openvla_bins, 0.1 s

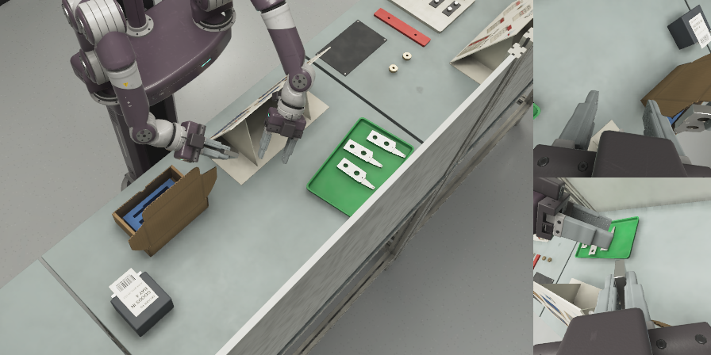R -113 -65 1508, 83 25 51, -21 97 -14, 12. L 18 -59 1535, -31 84 44, -94 -19 -29, 56. Base. Camera 1578, 4 -49 -87

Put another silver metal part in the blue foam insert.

120 126 136 123 116 122 0 138 129 136 130 127 120 153 128 128 128
